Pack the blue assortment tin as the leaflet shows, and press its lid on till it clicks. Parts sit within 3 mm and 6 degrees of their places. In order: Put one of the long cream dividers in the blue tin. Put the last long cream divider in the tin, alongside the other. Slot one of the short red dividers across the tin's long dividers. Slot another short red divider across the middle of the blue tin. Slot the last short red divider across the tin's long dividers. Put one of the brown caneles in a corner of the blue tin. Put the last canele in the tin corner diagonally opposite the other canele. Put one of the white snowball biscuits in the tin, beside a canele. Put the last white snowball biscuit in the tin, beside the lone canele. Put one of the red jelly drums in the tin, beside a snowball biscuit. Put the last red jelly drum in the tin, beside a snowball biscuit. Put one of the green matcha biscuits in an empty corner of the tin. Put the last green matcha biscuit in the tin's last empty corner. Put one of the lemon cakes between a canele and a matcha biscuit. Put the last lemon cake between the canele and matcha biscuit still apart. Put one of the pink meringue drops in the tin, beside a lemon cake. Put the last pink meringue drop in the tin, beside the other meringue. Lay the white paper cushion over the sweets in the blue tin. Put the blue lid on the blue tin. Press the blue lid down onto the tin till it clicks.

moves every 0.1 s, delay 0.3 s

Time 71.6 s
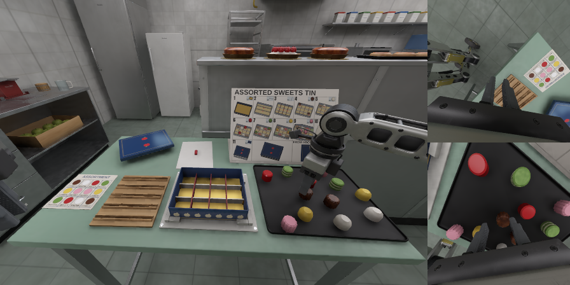C533 R565587328500600500573500568046e614534275 L411559286500600500456500590016e366529235

hold
R502506500
R504511499
R503512499
R500509500
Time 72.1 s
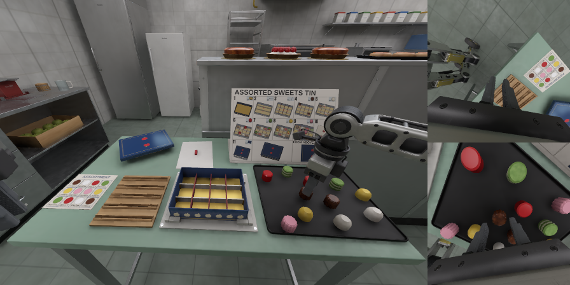C533 R567588328500600500573500568046e615534274 L411559286500600500456500590016e366529235

R500505500
hold
R500500500
R499500500500500500488
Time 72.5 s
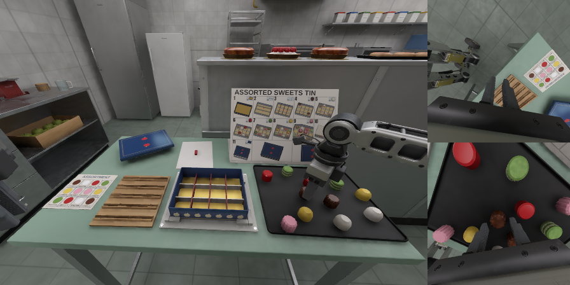C533 R568592328500600500573500568046e615535273 L411559286500600500456500590016e366529235

hold
R500500500
hold
hold
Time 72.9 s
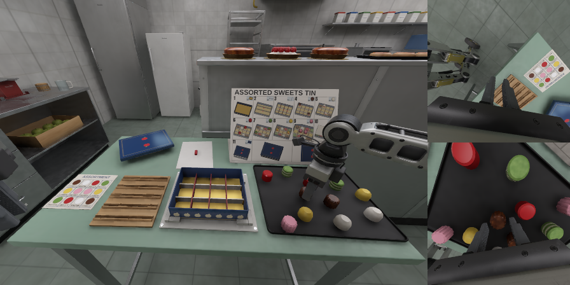C533 R568593328500600500573500568034e615536273 L411559286500600500456500590016e366529235

hold
R500500500501500500497
R500500500501500500508
R500500500500500500508
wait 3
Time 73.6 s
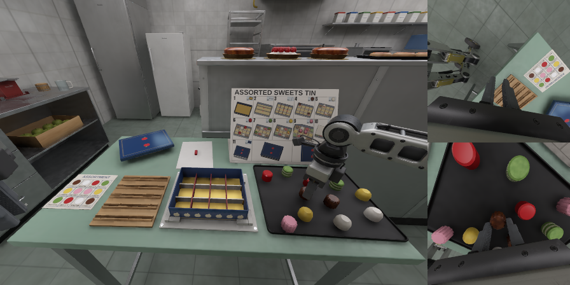C533 R568593328500600501573499568033e616536273 L411559286500600500456500590016e366529235

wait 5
R500495500
R500489500
R500480500
R498472500
R487468502
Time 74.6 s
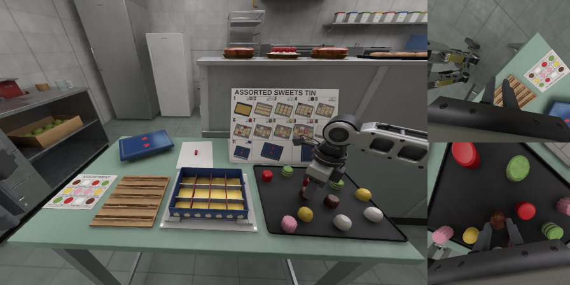C533 R568592328500600501573499568033e615535273 L411559286500600500456500590016e366529235

R473470504
R460479506e480491529
R452488507
R448495507
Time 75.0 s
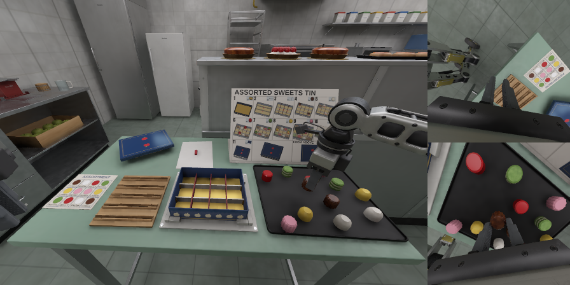C533 R566581328500600501573499568033e614533275 L411559286500600500456500590016e366529235

R446499508
R446500508
R447500508
R447500508e460497526
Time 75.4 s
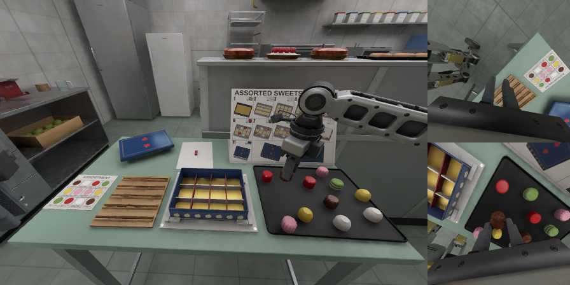C533 R546575331501600500573499568033e604531288 L411559286500600500456500590016e366529235

R446500508e456496524
R446499508e453494521
R446500507
R446500508
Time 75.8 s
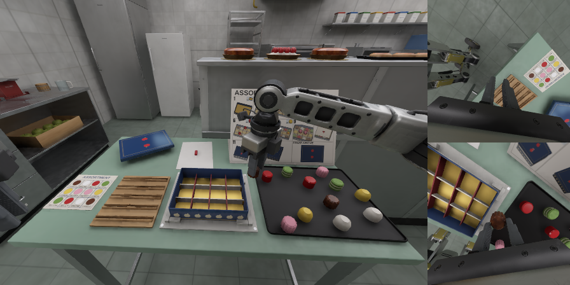C533 R523576334501600500573499568033e587531302 L411560286500600500456500590016e366529235

R447500508
R448502508
R450503507
R459506506
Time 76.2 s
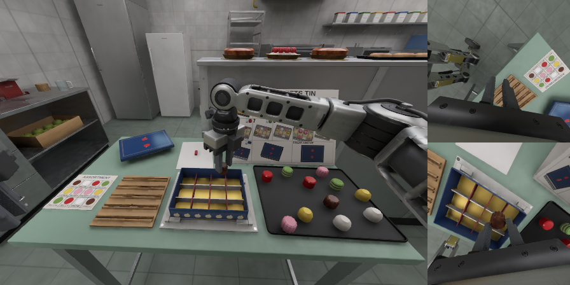C533 R500575337501600500573499568033e565529309 L411559286500600500456500590016e366529235

R470510505
R485517504
R495520502e495508500
R500517501e501506501
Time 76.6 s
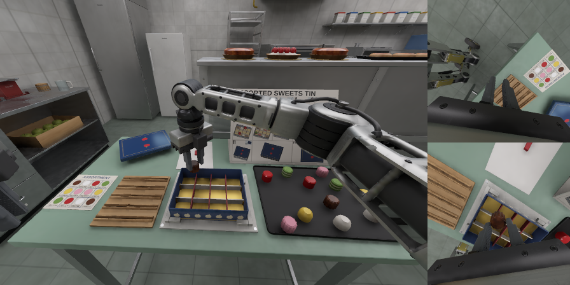C533 R479576340501600500573499568033e544529311 L411560286500600500456500590016e366529235

R500512500e502504500
R501506500
hold
hold
